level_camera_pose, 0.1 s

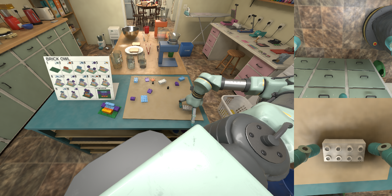R 272 546 353, 0 100 0, 81 0 -59, 126, tips 0 -50 146, 47 27 147, -95 55 130. L -540 341 -19, 0 100 0, 85 0 53, 142, tips 0 82 147, 71 -41 147, -71 -41 147. Base. Head -32 50. Camera 1436, 0 77 64, 100 0 0
R568637338500600500581500441126t500500500i500500500m500500500 L365585245500600500585500553142t500500500i500500500m500500500 B500500500 E500500

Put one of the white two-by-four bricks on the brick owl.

R568637338500600500581500441127
